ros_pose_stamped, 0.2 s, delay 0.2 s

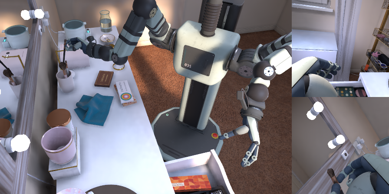R 417 -527 250, 72 -69 -7, -69 -72 3, 0, tips 15 29 91, 16 45 92, 5 37 57, -8 35 50. L 532 269 210, 67 -46 -58, -51 -85 8, 81, tips 13 10 103, 18 -89 104, 3 -89 105, -11 -90 102. Camera 1005 222 813, -62 -34 -70, -50 86 2
right_pose: {position: {x: 0.4167, y: -0.5275, z: 0.2496}, orientation: {x: 0.681, y: -0.263, z: 0.629, w: 0.265}}
right_gripper: {position: 0.0000}
right_thumb: {thumb_x: 0.0148, thumb_y: 0.0287, thumb_z: 0.0906}
right_index: {index_x: 0.0156, index_y: 0.0449, index_z: 0.0923}
right_middle: {middle_x: 0.0055, middle_y: 0.0367, middle_z: 0.0567}
right_ring: {ring_x: -0.0082, ring_y: 0.0346, ring_z: 0.0501}
left_pose: {position: {x: 0.5318, y: 0.2694, z: 0.2097}, orientation: {x: 0.862, y: -0.220, z: 0.429, w: 0.156}}
left_gripper: {position: 0.0806}
left_thumb: {thumb_x: 0.0126, thumb_y: 0.0103, thumb_z: 0.1033}
left_index: {index_x: 0.0177, index_y: -0.0890, index_z: 0.1043}
left_middle: {middle_x: 0.0033, middle_y: -0.0895, middle_z: 0.1053}
left_ring: {ring_x: -0.0105, ring_y: -0.0901, ring_z: 0.1021}

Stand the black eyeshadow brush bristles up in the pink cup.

right_pose: {position: {x: 0.4175, y: -0.5278, z: 0.2039}, orientation: {x: 0.681, y: -0.263, z: 0.630, w: 0.265}}
right_thumb: {thumb_x: 0.0145, thumb_y: 0.0311, thumb_z: 0.0898}
right_index: {index_x: 0.0166, index_y: 0.0419, index_z: 0.0893}
right_middle: {middle_x: 0.0054, middle_y: 0.0368, middle_z: 0.0575}
right_ring: {ring_x: -0.0082, ring_y: 0.0346, ring_z: 0.0506}
left_pose: {position: {x: 0.5321, y: 0.2691, z: 0.1634}, orientation: {x: 0.862, y: -0.219, z: 0.429, w: 0.156}}
